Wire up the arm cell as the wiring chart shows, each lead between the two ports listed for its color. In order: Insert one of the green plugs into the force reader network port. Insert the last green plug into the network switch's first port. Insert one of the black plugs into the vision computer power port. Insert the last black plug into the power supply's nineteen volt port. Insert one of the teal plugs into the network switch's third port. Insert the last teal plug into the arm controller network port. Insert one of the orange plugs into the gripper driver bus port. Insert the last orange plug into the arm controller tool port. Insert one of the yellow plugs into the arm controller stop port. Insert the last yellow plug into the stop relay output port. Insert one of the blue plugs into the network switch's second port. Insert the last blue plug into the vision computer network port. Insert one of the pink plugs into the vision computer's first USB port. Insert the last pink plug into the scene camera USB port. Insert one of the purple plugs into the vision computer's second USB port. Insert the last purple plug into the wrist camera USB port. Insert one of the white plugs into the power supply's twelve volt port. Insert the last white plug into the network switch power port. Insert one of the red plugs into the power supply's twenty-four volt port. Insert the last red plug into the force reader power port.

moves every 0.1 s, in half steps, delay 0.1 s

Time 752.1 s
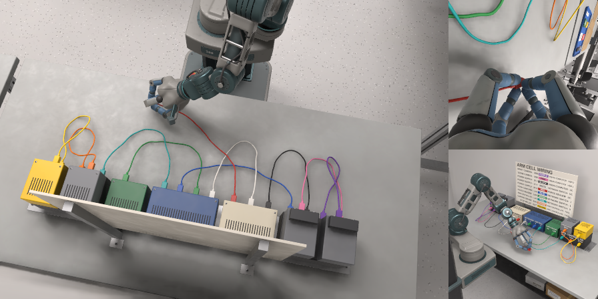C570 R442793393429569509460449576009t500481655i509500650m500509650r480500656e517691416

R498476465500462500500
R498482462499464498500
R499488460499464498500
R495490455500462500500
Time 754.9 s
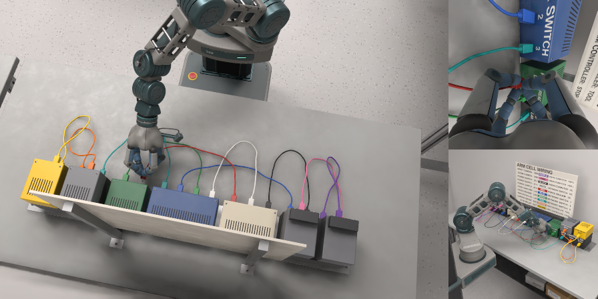C570 R439795333487571430421450464009t500481655i509500650m500509650r480500656e485701413

R500500490502500499500
R497500492t500521488r535500475
R496500491
R498500490
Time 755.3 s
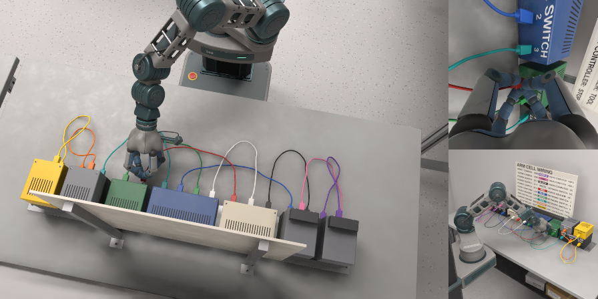C570 R439795331487572431421451463009t500481655i509500650m500509650r480500656e485702412

R499500491e504506499
R499498491
R499498491
hold
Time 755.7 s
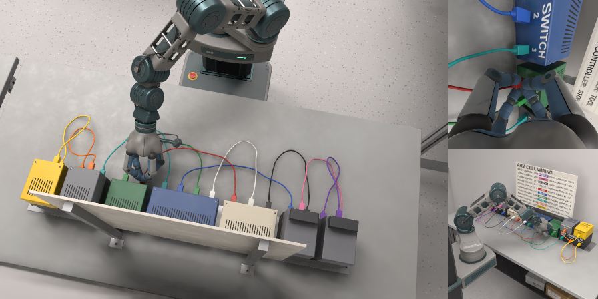C570 R439795330487572432421451463009t500481655i509500650m500509650r480500656e485703411

hold
hold
R498502490
R497502482
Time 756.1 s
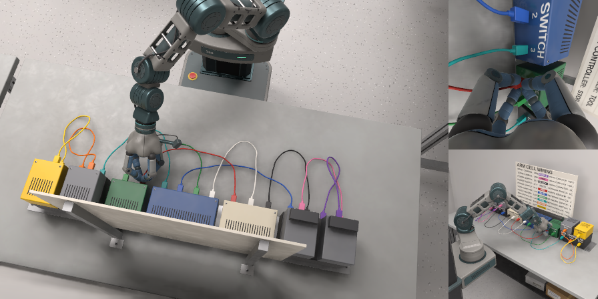C570 R438795329487572432421451463009t500481655i509500650m500509650r480500656e485703411

R497502478
R497502475
R496502476
R497500485t500522487r534500477
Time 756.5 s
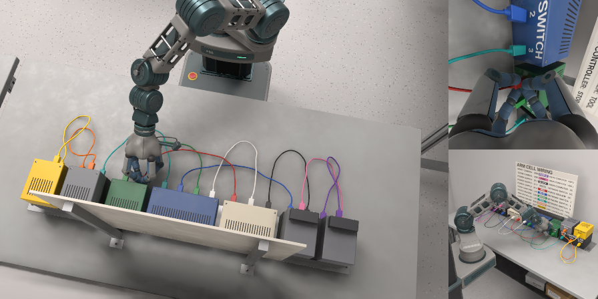C570 R438796328488572432421452463009t500481655i509500650m500509650r481500655e484703409

R499500491
R501500497
R501498502
R502500506
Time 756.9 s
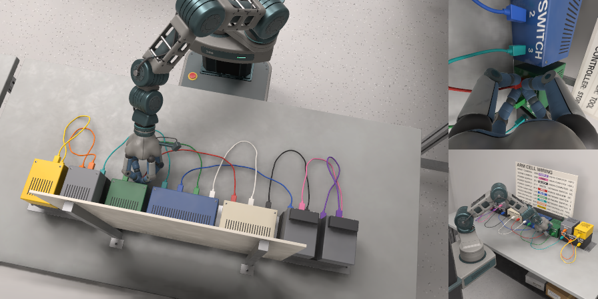C570 R438795328487572432421451463009t500481655i509500650m500509650r480500656e485703410

hold
hold
R501500502t500517491i484500489m500484489r527500483
R500500500t500506498i494500497m500494497r510500496
Rt500499500i501500500m500501500r499500500
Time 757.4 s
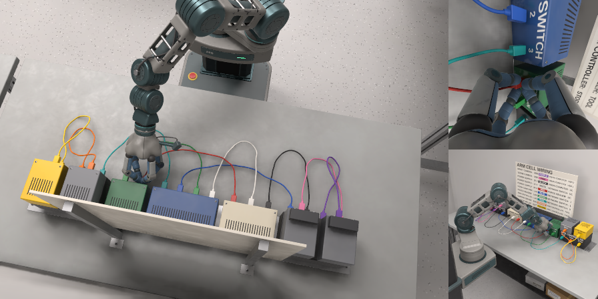C570 R438795328487572431421451463010t500480655i509500651m500509651r480500656e485703410

Rt500497500i503500500m500503500r497500500
R501502504t500496500i504500500m500504500r496500500
R501502509t500481501i521500504m500521504r482500500
R502500513t500473501i528500505m500528505r475500500
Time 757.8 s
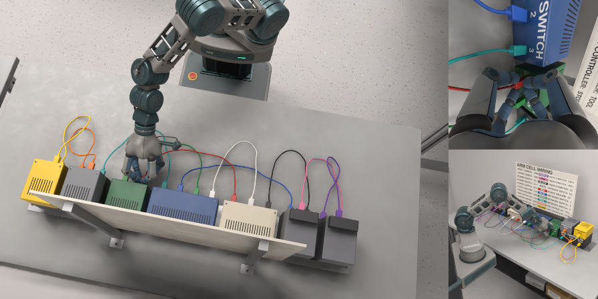C570 R438796329487572431421451463025t500472656i517500652m500517652r473500657e485703410

R503496518t500481501i526500505m500526505r481500501
R504482524t500494500i520500503m500519503r491500500
R507466527i515500502m500515502r499500500
R507450539503500501500i507500501m500507501
